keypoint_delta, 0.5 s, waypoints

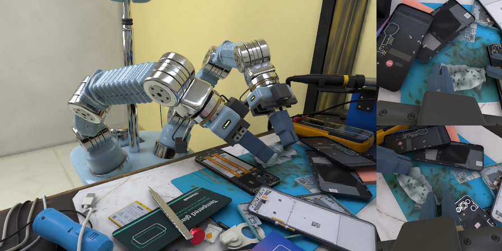R 147 226 468, 80 60 -1, 10 -15 -98, 13. L 222 229 538, 30 71 -64, -91 0 -42, 2. Camera 1031, 1 35 94, 100 -2 0

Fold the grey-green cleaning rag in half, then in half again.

R496482517482508534488518534 L500500500504500502496500498
